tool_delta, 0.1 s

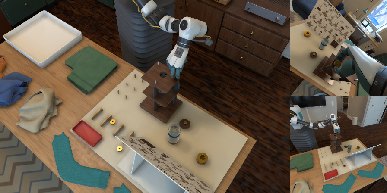R 126 911 749, 1 100 1, -52 1 -85, 19, tips 15 29 124, 23 63 125, 5 63 124, -10 41 58, -22 41 52. Base. Camera 1199, -3 83 56, 100 3 0

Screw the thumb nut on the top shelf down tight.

R500500500499499546485t503523492i498487496m500490496r500501498l500500500 B500500500
